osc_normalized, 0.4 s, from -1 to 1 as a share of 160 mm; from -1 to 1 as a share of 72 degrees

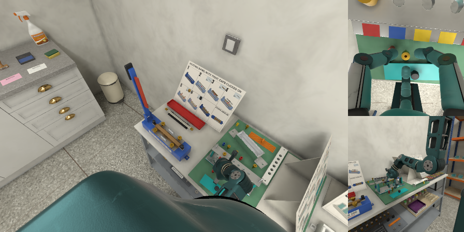R 419 59 68, 16 2 -99, -40 -91 -8, 35, tips 0 -25 152, 22 13 152, -22 13 152. Base. Head 45 53. Camera 82 52 884, 42 42 -80, 71 -70 0

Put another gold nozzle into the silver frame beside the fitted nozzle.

[0.008, 0.004, -0.080, 0.000, -0.001, -0.007, 0.53, 0.000, 0.000, 0.000, 0.000, 0.000, 0.000, 0.000, 0.000, 0.000, 0.000, 0.000, 0.000, 0.000, 0.000]
